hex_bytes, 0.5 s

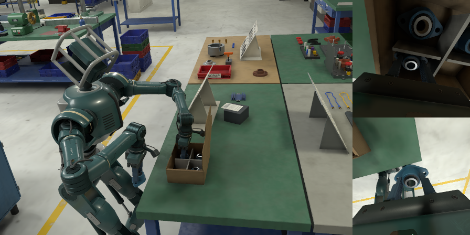R -227 832 1123, -11 99 2, -22 0 -98, 45. L -36 951 1413, -10 99 3, -21 0 -98, 44. Base. Camera 986, -4 46 89, 100 8 0

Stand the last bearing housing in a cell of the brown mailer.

800800800800800800AF77EE8047C88008008007A8800800800
